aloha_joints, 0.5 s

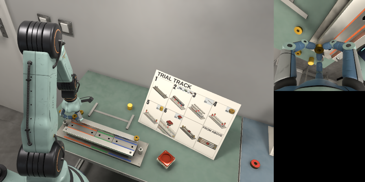R joints -19 22 134 -4 20 -163, 323 114 56, 0 0 -100, -99 -11 0, 21, tips 0 -20 133, 16 9 133, -15 8 133. Torso joints 312. Base. Camera -270 -376 1011, 67 20 -71, 34 -94 6
[-0.327, 0.379, 2.337, -0.075, 0.344, -2.850, 0.15, 0.000, -0.020, 0.133, 0.016, 0.009, 0.133, -0.015, 0.008, 0.133, 0.312, 0.000, 0.000, 0.000]

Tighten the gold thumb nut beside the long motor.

[-0.327, 0.381, 2.338, -0.078, 0.340, -2.703, 0.03, 0.000, -0.015, 0.130, 0.009, 0.006, 0.129, -0.009, 0.005, 0.128, 0.312, 0.000, 0.000, 0.000]
